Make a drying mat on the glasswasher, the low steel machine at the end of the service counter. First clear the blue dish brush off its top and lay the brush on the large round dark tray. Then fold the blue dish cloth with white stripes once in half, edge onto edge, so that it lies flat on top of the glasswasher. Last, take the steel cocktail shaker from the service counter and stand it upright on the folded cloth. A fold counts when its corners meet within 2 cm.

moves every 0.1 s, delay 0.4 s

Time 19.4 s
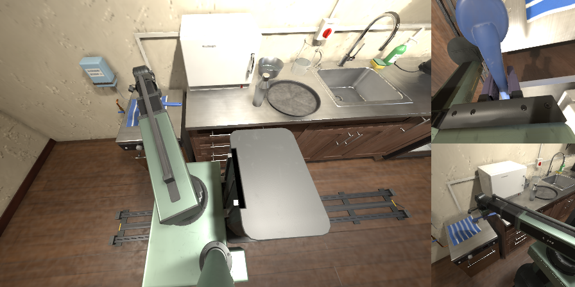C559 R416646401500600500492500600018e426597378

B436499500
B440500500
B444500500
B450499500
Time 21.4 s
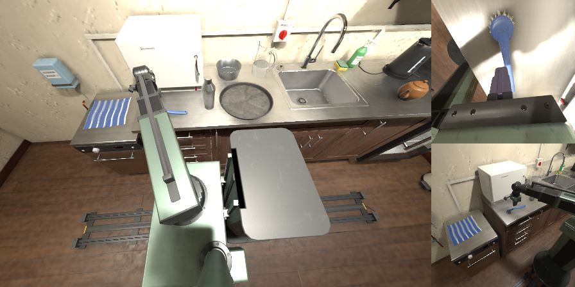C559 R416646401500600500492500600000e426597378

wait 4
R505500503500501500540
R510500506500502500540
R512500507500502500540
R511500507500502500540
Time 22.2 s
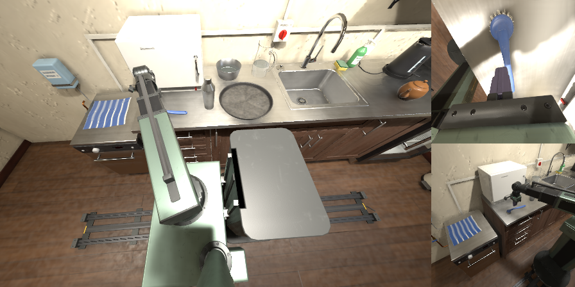C559 R416646401500600500492500600000e426597378

R507500504500502500540
R502500501500501500540
R500500500500500500535
hold
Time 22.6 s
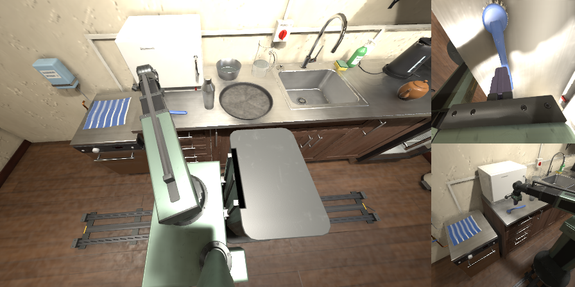C559 R420646404500600500495500600003e429597380

hold
hold
R500502500
R500509500e500508500
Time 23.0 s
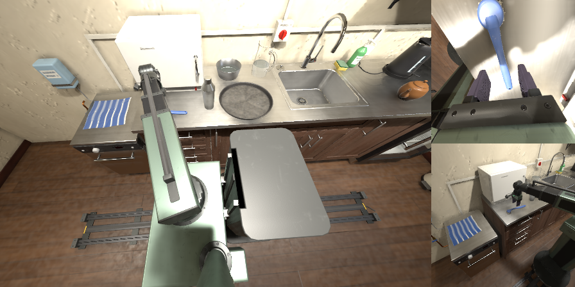C559 R421646404500600500496500600059e431597381

R500517500e500517500
R500524500e500521500
R500527500e500522500
R500528500e500522500
R500528500e500521500
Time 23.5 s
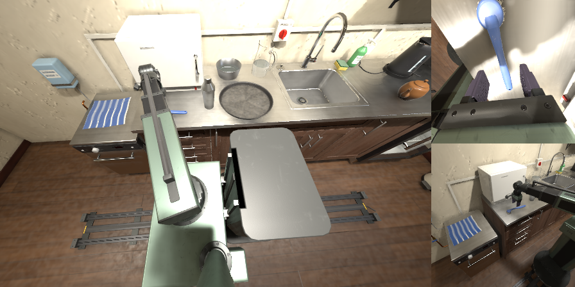C559 R421646404500600500496500600059e431597381

R500524500e500521500
R500517500e500517500
hold
hold
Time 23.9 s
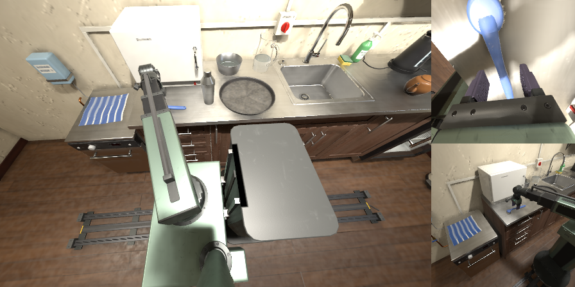C559 R421646404500600500496500600059e431599381

hold
hold
hold
hold
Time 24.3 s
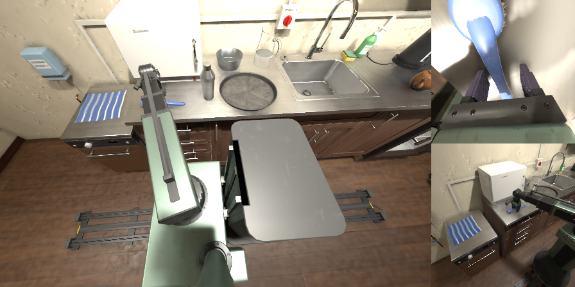C559 R421646404500600500496500600059e431597381

hold
R500501500
R500503500
R500504500
R500504500
R500504500
R500500500
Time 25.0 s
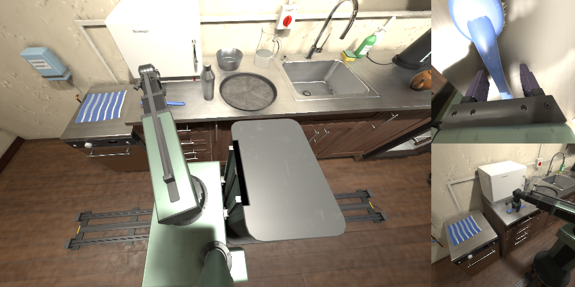C559 R421646404500600500496500600059e431597381

hold
hold
hold
hold
hold
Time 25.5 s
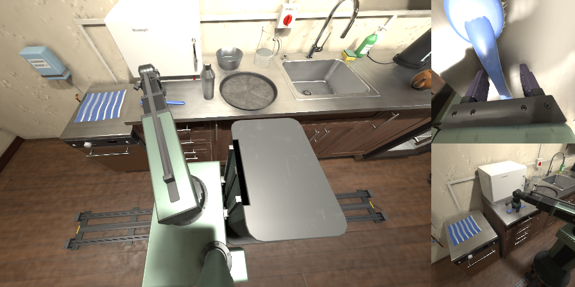C559 R421646404500600500496500600059e431597381

R500499500
R500497500
R500497500
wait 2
R500500500500500500460
R500500500500500500460
R500500500500500500460
